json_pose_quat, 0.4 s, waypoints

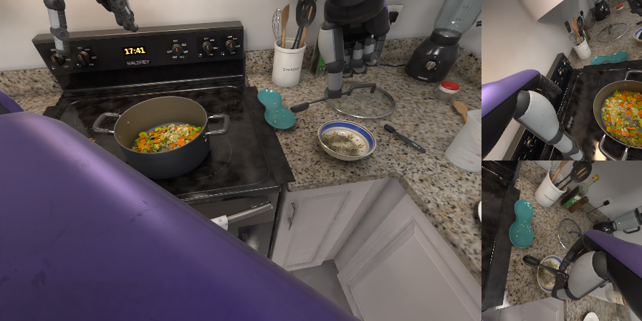R 710 163 203, -18 -27 -95, 96 15 -22, 0, tips 30 62 196, 31 99 198, 11 79 109, -17 75 98, -39 73 89. L 462 750 312, 0 0 -100, -100 0 0, 168, tips 26 19 216, 37 -182 218, 7 -183 219, -22 -184 213, -49 -181 180. Camera 120 47 547, 56 40 -73, 57 -82 -1
{"right": {"position": [0.710, 0.163, 0.203], "rotation": [0.020, 0.631, 0.758, -0.164], "gripper": 0.000, "thumb": [0.030, 0.062, 0.196], "index": [0.031, 0.099, 0.198], "middle": [0.011, 0.079, 0.109], "ring": [-0.017, 0.075, 0.098], "little": [-0.039, 0.073, 0.089]}, "left": {"position": [0.462, 0.750, 0.312], "rotation": [0.000, 0.708, -0.707, -0.001], "gripper": 0.168, "thumb": [0.026, 0.019, 0.216], "index": [0.037, -0.182, 0.218], "middle": [0.007, -0.183, 0.219], "ring": [-0.022, -0.184, 0.213], "little": [-0.049, -0.181, 0.180]}}

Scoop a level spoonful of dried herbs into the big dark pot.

{"right": {"position": [0.766, 0.117, 0.203], "rotation": [0.150, 0.558, 0.801, -0.156], "thumb": [0.030, 0.067, 0.194], "index": [0.032, 0.092, 0.195], "middle": [0.011, 0.079, 0.110], "ring": [-0.018, 0.076, 0.099], "little": [-0.038, 0.073, 0.089]}, "left": {"rotation": [0.000, 0.707, -0.707, -0.001], "thumb": [0.026, 0.018, 0.216]}}
